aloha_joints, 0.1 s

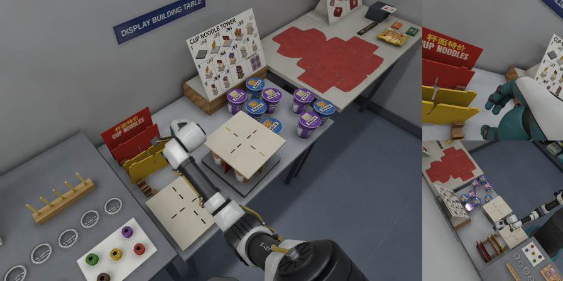R joints 21 11 85 -4 -62 30, 582 -346 219, 18 4 -98, 88 -46 14, 24, tips 15 28 125, 24 67 126, 7 67 126, -9 41 66, -21 39 60. Torso joints 430. Base. Camera 79 -62 975, 44 -40 -80, -67 -74 0
[0.360, 0.198, 1.476, -0.072, -1.077, 0.526, 0.25, 0.015, 0.028, 0.125, 0.024, 0.067, 0.126, 0.007, 0.067, 0.126, -0.009, 0.041, 0.066, -0.021, 0.039, 0.060, 0.430, 0.000, 0.000, 0.000]

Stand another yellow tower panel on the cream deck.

[0.391, 0.162, 1.419, 0.028, -0.999, 0.362, 0.24, 0.015, 0.028, 0.125, 0.024, 0.067, 0.125, 0.006, 0.067, 0.125, -0.010, 0.041, 0.066, -0.021, 0.039, 0.060, 0.430, 0.000, 0.000, 0.000]
